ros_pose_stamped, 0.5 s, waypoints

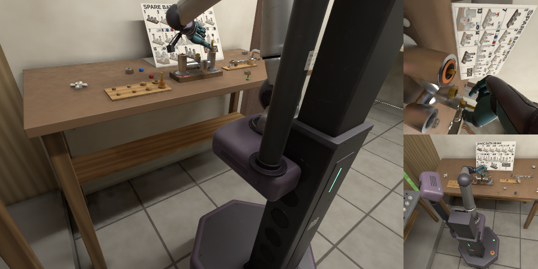R 526 -74 967, -16 -85 -50, 98 -19 0, 20, tips 15 22 124, 15 72 125, 6 43 74, -10 40 66, -21 39 60. Base. Camera -298 524 1151, 69 -50 -53, -56 -83 5
pose: {position: {x: 0.5259, y: -0.0735, z: 0.9666}, orientation: {x: 0.668, y: 0.552, z: -0.385, w: 0.318}}
gripper: {position: 0.0204}
thumb: {thumb_x: 0.0148, thumb_y: 0.0221, thumb_z: 0.1244}
index: {index_x: 0.0153, index_y: 0.0716, index_z: 0.1251}
middle: {middle_x: 0.0063, middle_y: 0.0434, middle_z: 0.0739}
ring: {ring_x: -0.0100, ring_y: 0.0400, ring_z: 0.0660}
little: {little_x: -0.0211, little_y: 0.0395, little_z: 0.0595}
base: {forward: 0.0000, left: 0.0000, turn_left: 0.000}

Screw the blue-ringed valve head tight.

pose: {position: {x: 0.5280, y: -0.0635, z: 0.9721}, orientation: {x: 0.668, y: 0.552, z: -0.385, w: 0.318}}
gripper: {position: 0.0202}
thumb: {thumb_x: 0.0147, thumb_y: 0.0223, thumb_z: 0.1244}
index: {index_x: 0.0150, index_y: 0.0706, index_z: 0.1256}
middle: {middle_x: 0.0063, middle_y: 0.0435, middle_z: 0.0742}
ring: {ring_x: -0.0100, ring_y: 0.0400, ring_z: 0.0661}
little: {little_x: -0.0209, little_y: 0.0395, little_z: 0.0596}
base: {forward: 0.0000, left: 0.0001, turn_left: 0.000}
